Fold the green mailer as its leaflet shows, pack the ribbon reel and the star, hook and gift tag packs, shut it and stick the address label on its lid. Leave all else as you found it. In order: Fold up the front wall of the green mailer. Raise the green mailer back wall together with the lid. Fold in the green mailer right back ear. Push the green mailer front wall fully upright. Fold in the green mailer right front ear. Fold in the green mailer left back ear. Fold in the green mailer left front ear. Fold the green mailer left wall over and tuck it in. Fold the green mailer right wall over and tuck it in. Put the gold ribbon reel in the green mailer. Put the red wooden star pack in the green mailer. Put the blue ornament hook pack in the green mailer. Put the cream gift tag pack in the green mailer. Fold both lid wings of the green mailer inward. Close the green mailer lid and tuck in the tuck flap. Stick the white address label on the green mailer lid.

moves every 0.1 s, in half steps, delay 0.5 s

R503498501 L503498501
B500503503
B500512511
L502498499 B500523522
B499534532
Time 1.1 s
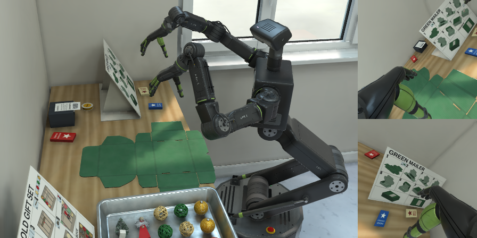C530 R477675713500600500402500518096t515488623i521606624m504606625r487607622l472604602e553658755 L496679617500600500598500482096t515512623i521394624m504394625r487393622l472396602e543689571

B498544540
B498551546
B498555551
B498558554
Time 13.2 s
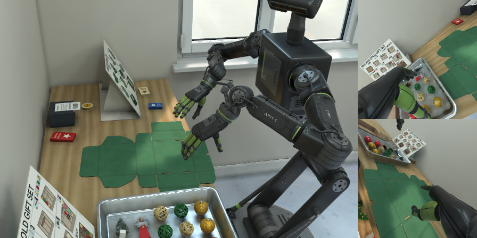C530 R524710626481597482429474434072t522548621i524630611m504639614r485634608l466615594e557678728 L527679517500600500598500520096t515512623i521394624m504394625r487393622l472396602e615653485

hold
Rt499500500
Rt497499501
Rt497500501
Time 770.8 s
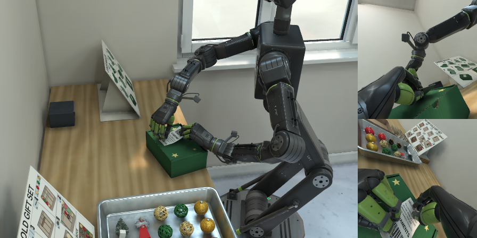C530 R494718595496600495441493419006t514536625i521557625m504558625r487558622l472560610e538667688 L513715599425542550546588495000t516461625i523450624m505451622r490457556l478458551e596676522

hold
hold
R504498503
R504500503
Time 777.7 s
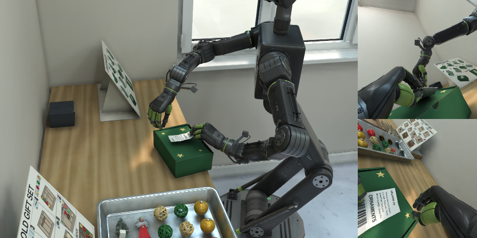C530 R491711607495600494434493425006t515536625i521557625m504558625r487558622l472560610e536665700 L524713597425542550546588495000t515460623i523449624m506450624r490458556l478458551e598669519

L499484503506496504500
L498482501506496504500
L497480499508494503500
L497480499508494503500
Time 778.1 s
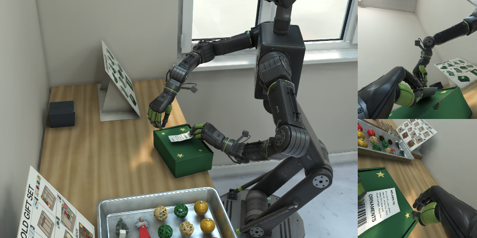C530 R491711607495600494434493425006t515536625i521557625m504558625r487558622l472560610e536665700 L524713596424542550546589496000t515460623i523449624m506450624r490458556l478458551e598669519

L496480502507492501500
L495482503509490500500
L492484502509492500500
L489486501508492498500
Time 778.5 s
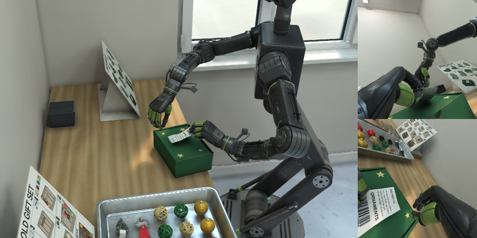C530 R491711607495600494434493425006t515536625i521557625m504558625r487558622l472560610e536665700 L523710596422538550544590502000t515460623i523449624m506450624r490458556l478458551e599670520

L488486504508492498500
L488488504508492498500
L488490504506492499500
L491492504504494500500
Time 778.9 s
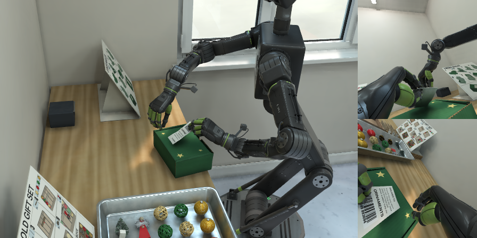C530 R491711607495600494434493425006t515536625i521557625m504558625r487558622l472560610e536665700 L521706596419534547544589511000t515460623i523449624m506450624r490458556l478458551e600671520

L495492503504496498500
L498494501502498499500
hold
L501498502
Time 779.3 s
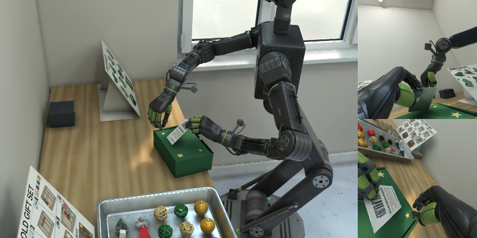C530 R491711607495600494434493425006t515536625i521557625m504558625r487558622l472560610e536665700 L518704596416533544544588518000t515460623i523449624m506450624r490458556l478458551e601674522

Lt500489496m500505498r499499500
hold
R503496501500498500500 L503500501501498502500
R503496501500494500500 L503502501504498503500
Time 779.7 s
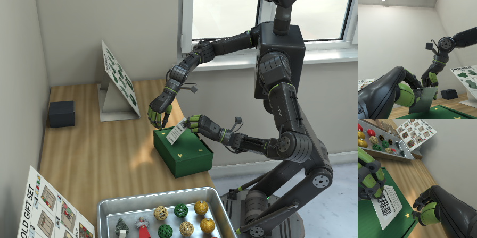C530 R491711607495600494434493425006t515536625i521557625m504558625r487558622l472560610e536665700 L517703596416532543544587521000t515460623i523449624m506450624r490458556l478458551e602677523

R504496500500490500500 L501504502505498502500
R506496499501488497500 L501504502
R508496498501488497500 L504506503503498501500
R508496498499488498500e498492496 L504508503503498501500
R508498498499488498500 L506510504
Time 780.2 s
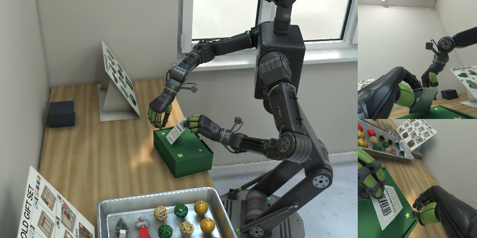C530 R491711607495600495435493425006t515536625i521557625m504558625r487558622l472560610e536665700 L517703596415532542544587522000t515460623i523449624m506450624r490457556l478458551e602677523

R506498499499488498500e496486497 L508510503
R508498498499486498500 L508510503
R506496499499486498500e496486496 L507508505
R508498498501488497500 L507510505
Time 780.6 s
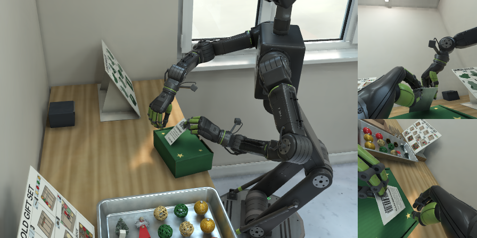C530 R491711607497600495441494420006t515536625i521557625m504558625r487558622l472560610e536665700 L517704596414530542542587525000t515460623i523449624m506450624r490457556l478458551e604680525

R506496499501488497500 L506510504
R508496498498486496500 L506508504
R508498498499488498500 L506508504
R506498499501488497500 L509510504
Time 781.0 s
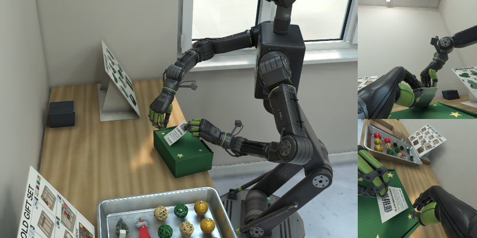C530 R493711606499600494448494415006t515536625i521557625m504558625r487558622l472560610e536662700 L517707597414529542542587526000t515460623i523449624m506450624r490457556l478458551e605682526

R506498499501488497500 L509510504
R506498499499488498500 L508512503
R508498498499488498500 L506512504
R506498499499490498500 L504510504
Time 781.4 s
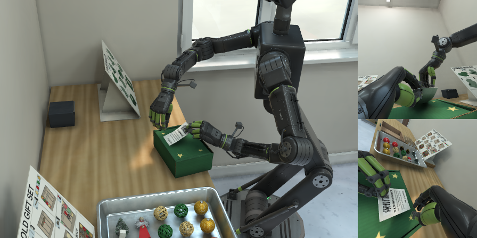C530 R494711605502600494458495410006t515536625i521557625m504558625r487558622l472560610e535662699 L519709597414529542542587526000t515460623i523449624m506450624r490457556l478458551e606684527

R504498500499492498500e498490492 L504510503
R504498500
L504500503
Lm499506497
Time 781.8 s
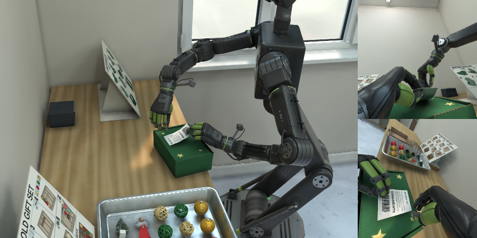C530 R495711605504600495465496406006t515536625i521557625m504558625r487558622l472560610e536662697 L520712598414529542542587526000t515460623i523449624m506450624r490457556l478458551e606685528

hold
hold
R506498495 L502498499
R512498487
